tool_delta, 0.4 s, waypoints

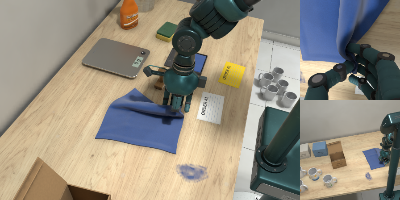R 106 655 552, -3 100 -9, 20 9 98, 3, tips 0 -3 140, 35 4 143, 12 17 147, -12 18 147, -35 4 143. Camera 1510, 3 75 66, 100 -4 0

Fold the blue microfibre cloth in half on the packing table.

R500484512503500497497t500514492i500500499m500485495r500484495l500499499
